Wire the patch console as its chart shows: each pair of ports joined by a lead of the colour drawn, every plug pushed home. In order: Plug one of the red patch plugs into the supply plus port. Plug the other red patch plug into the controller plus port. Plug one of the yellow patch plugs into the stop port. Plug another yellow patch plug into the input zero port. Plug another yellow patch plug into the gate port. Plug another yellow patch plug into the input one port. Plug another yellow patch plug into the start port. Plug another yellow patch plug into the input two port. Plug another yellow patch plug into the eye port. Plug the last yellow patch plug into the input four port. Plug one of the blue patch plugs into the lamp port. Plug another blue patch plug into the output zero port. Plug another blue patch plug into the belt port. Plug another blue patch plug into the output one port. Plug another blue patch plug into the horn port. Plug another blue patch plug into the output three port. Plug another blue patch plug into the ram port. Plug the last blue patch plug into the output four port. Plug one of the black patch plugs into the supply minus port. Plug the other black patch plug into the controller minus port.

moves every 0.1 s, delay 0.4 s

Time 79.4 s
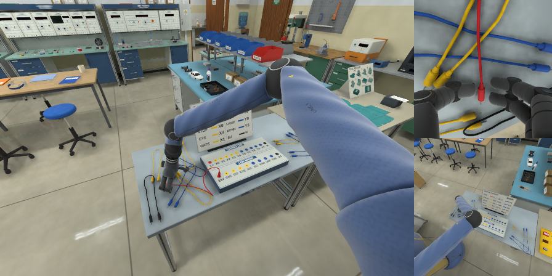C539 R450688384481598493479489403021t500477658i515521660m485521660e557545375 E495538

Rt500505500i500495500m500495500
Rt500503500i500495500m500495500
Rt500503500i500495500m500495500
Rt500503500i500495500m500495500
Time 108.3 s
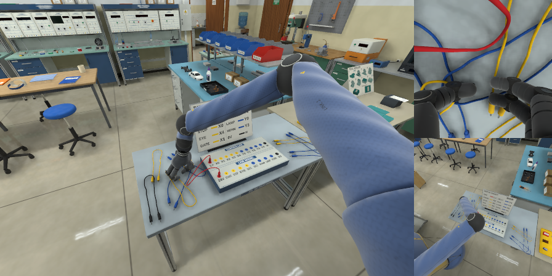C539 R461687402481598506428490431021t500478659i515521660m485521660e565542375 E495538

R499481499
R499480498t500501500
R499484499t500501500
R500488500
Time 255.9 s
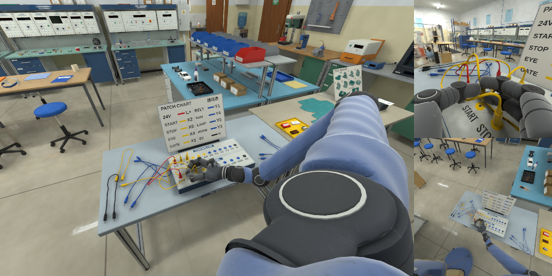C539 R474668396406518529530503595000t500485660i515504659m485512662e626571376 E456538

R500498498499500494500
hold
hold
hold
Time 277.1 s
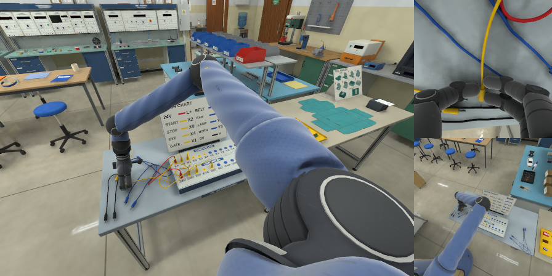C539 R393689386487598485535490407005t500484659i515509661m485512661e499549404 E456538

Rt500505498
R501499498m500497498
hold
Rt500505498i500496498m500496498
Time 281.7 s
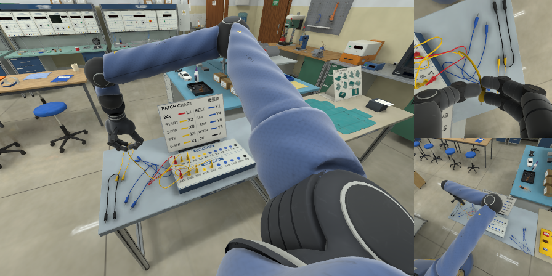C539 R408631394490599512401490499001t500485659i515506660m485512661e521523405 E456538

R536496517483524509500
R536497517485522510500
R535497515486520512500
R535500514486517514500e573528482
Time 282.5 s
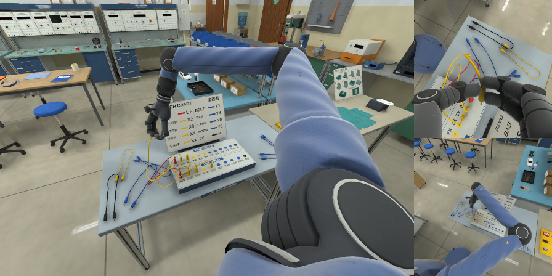C539 R437626409469592476429494570001t500485659i515506660m485512661e575542404 E456538

R540523517483500524500
R537522516484500523500
R529521512488500519500
R522521509491500514500
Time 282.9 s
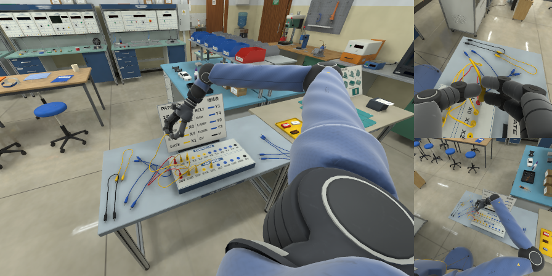C539 R454631416440570461444498583001t500486659i515506661m485512661e602554393 E456538

R517521507492500512500
R514525505493500510500
R512530503494501508500e492519503
R509532501496501506500e489520505
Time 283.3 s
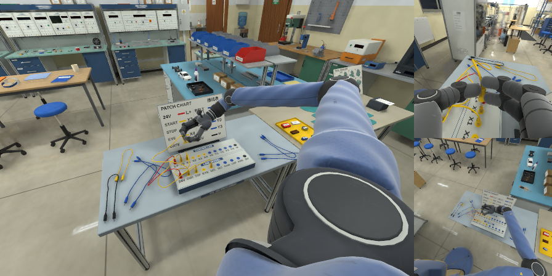C539 R469640423423538449444500583001t500486659i515506660m485512661e613563386 E456538

R505531499498500504500e488519505
R500527498
R498518498t500514491i500490493m500487493
R500510498t500512493i500491495m500489495
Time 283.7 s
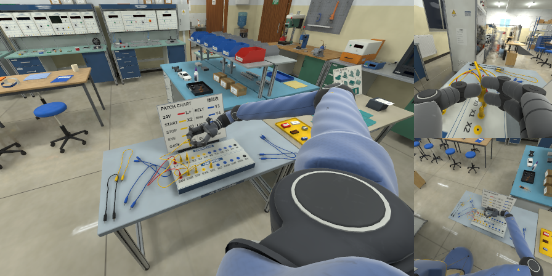C539 R476651426419521445444501583001t500486659i515506660m485512661e612569387 E456538

hold
Rm500489494
hold
hold
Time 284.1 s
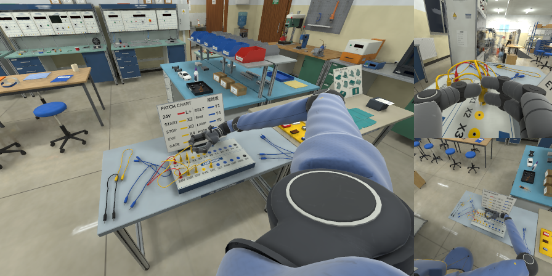C539 R477662426418517445444501583001t500486659i515506660m485512661e608575388 E456538

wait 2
R500500498500500501500
R501503498500501502500
R501504498499501502500
R501503498
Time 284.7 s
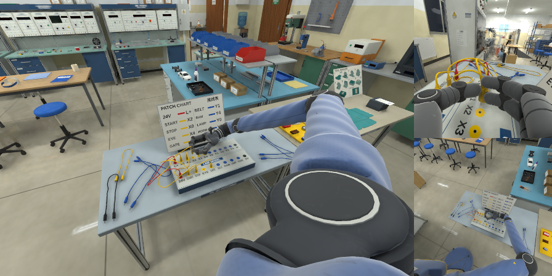C539 R477664426418517445444500583001t500485660i515506661m485512661e608575389 E456538

R501503498499500501500
R501503498
R501504499500500501500
R500503499
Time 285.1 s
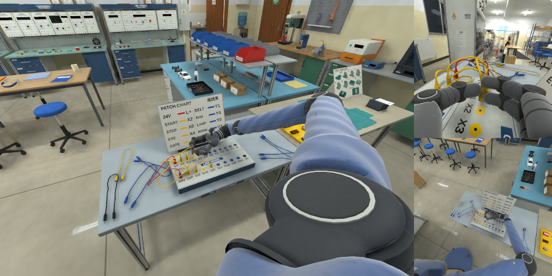C539 R478665426417515446445500584001t500485660i515506661m485512661e608577388 E456538

R500502498
R500501499
R500501499
R499501499
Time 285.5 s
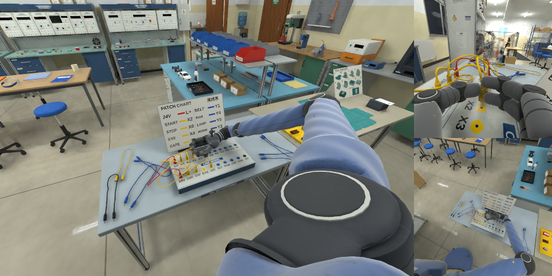C539 R478668426417513445445500583001t500485660i515506661m485512661e607580388 E456538

R500502499t500513491i500490493m500487493
Rt500515490i500489492m500486492
R500499499t500514491i500490493m500487493
Rt500515491i500489493m500486493
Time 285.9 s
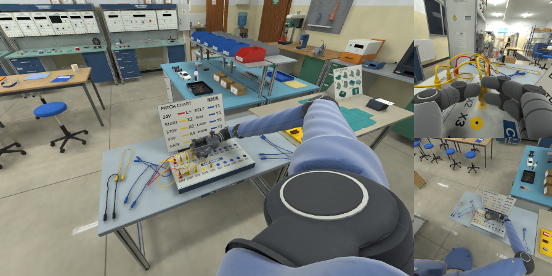C539 R478669426417513445445500583001t500485660i515506661m485512661e606580389 E456538

Rt500516489i500488492m500485491
hold
R500499499
R500501499
R500504499501500499500
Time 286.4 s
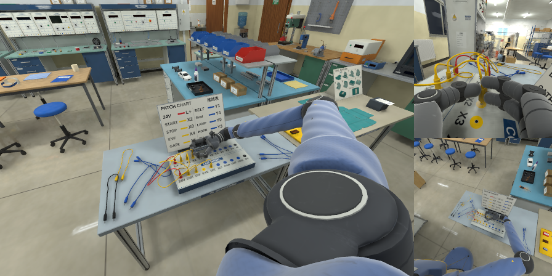C539 R478670426417513445445500583001t500485660i515506661m485512662e606581389 E456538

R500505499
R501505499
R501506499
R500508499
R500507499
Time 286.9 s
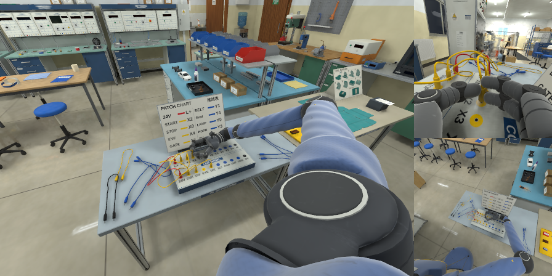C539 R478671426417514445445500583001t500485660i515506661m485512662e606581389 E456538

R500498499500500500500
hold
hold
hold
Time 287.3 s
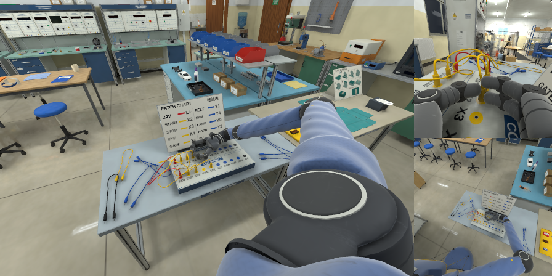C539 R478672427417514445445499583001t500485660i515506660m485512661e605582390 E456538

hold
hold
Rm500485492
Rt500513491i500492494m500488493
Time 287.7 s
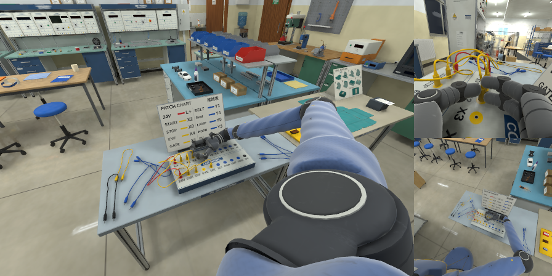C539 R478672426417513445445500583001t500485660i515505660m485512661e605582389 E456538

Rt500504495i500503497m500498496
Rt500495499i500510499m500507498
Rt500492500i500511500m500509499
Rt500491501i500514501m500509500
Rt500495500i500509501m500505501
Ri500504500
hold
R502498499t500501500
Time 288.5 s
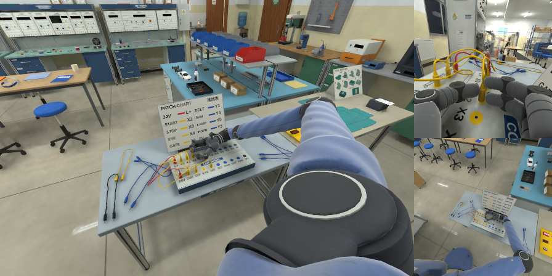C539 R478672426417514445445500583011t500482659i515513659m485517659e605582389 E456538

R504496500t500501500
R508493503
R511491506
R515485509501500499500
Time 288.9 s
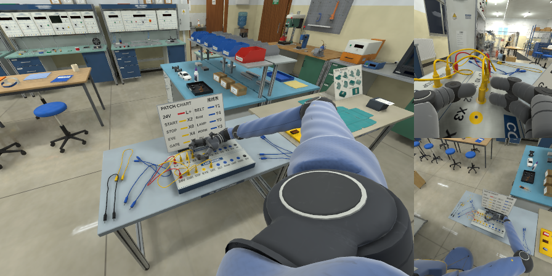C539 R478672426417514445445500583022t500477659i515521660m485521660e605582389 E456538

R517478511501500498500
R518467512502500497500
R519457511503500495500e515475495
R519452511504500494500e516477493
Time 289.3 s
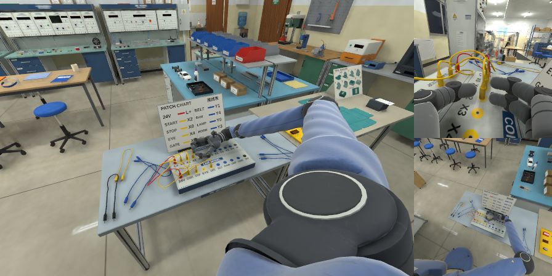C539 R481670428417514445445500583021t500478659i515521660m485521660e607581388 E456538

R518452509504499494500e510482493
R517453509504499494500e506485497
R515454509504499494500e501489500
R513458507504499494500e498492503
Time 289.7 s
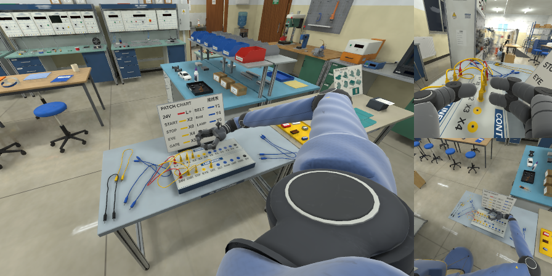C539 R489657434418519447446500584021t500478659i515521660m485521660e614571385 E456538

R509469504502498495500
R505480502501498497500
R501491500
hold
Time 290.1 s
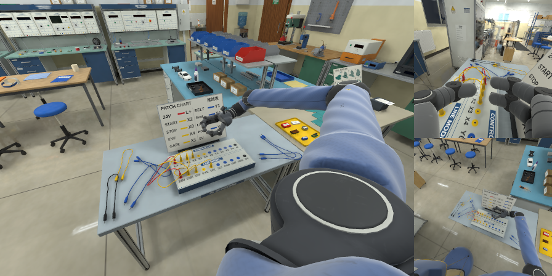C539 R497637439419529449446499584021t500478659i515521660m485521660e620564382 E456538

hold
R499498497
hold
R499498497
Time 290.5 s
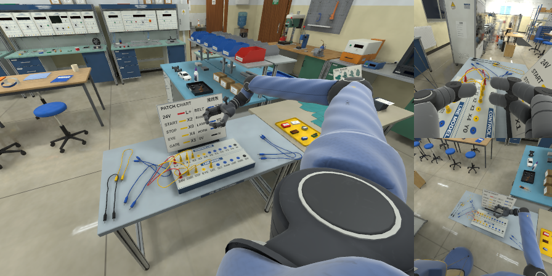C539 R500629441421534449446500584021t500478659i515521660m485521660e619561382 E456538

R499498497
R499498497
hold
hold
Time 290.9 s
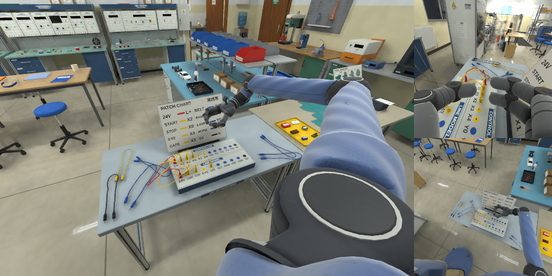C539 R500628441422534448445500583021t500478659i515521660m485521660e619561382 E456538

hold
B503503495
B509509482
B517517466
R498498497 B525523453
